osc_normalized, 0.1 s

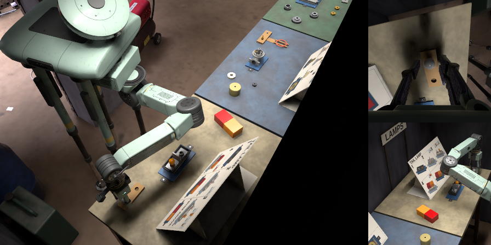R 390 -444 51, 0 0 -100, -91 42 0, 45. Base. Camera 827 -793 1180, -25 55 -80, 93 37 -4

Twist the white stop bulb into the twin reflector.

[-0.002, 0.000, -0.006, 0.000, 0.000, 0.000, 0.24, 0.000, 0.000, 0.000]
